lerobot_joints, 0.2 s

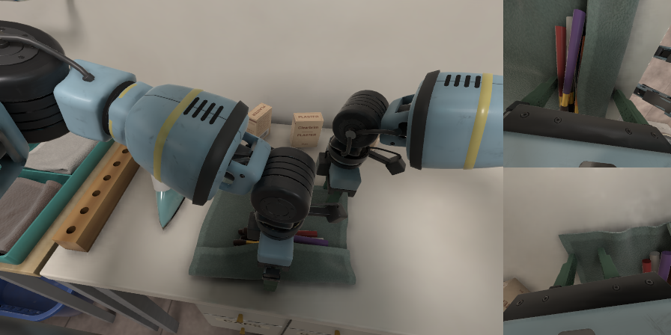R joints 128 23 -115 91 -82 68 -26, 537 -112 835, 1 0 -100, -100 0 -1, 40. L joints 126 12 -109 112 90 -71 9, 384 0 838, 0 0 -100, -100 0 0, 104. Torso joints 382. Base. Head 9 49. Camera 200 12 1282, 65 10 -75, 15 -99 0
{"right_j1.pos": 128.1, "right_j2.pos": 23.0, "right_j3.pos": -115.3, "right_j4.pos": 90.7, "right_j5.pos": -81.6, "right_j6.pos": 68.4, "right_j7.pos": -25.8, "right_grip.pos": 36, "left_j1.pos": 126.0, "left_j2.pos": 11.7, "left_j3.pos": -108.9, "left_j4.pos": 111.7, "left_j5.pos": 90.4, "left_j6.pos": -71.2, "left_j7.pos": 8.6, "left_grip.pos": 95, "t1.pos": 382.3, "forward.pos": 0.0, "left.pos": 0.0, "turn_left.pos": 0.0, "pan.pos": 8.7, "tilt.pos": 48.6}

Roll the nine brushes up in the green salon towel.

{"right_j1.pos": 127.9, "right_j2.pos": 23.0, "right_j3.pos": -115.4, "right_j4.pos": 90.7, "right_j5.pos": -81.7, "right_j6.pos": 68.3, "right_j7.pos": -25.9, "right_grip.pos": 36, "left_j1.pos": 125.9, "left_j2.pos": 11.7, "left_j3.pos": -108.8, "left_j4.pos": 111.0, "left_j5.pos": 90.5, "left_j6.pos": -71.3, "left_j7.pos": 8.0, "left_grip.pos": 92, "t1.pos": 382.1, "forward.pos": 0.0, "left.pos": 0.1, "turn_left.pos": 0.0, "pan.pos": 8.9, "tilt.pos": 48.6}
